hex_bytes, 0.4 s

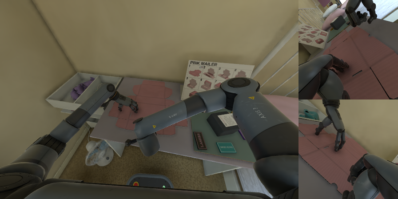R -15 562 266, 0 99 17, 3 -17 98, 3, tips 17 20 107, 24 34 77, 6 44 75, -13 40 67. L -152 587 423, 4 100 1, -100 4 3, 96, tips 14 9 122, 29 -106 123, 6 -109 125, -18 -107 121. Base. Head 3 48. Camera 1363, 0 74 67, 100 0 0

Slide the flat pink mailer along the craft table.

808800807800800800F988008008008008008008008008008008008008A78867F07FD80681002781A80980280080080080080E7F9800800800800800800800800
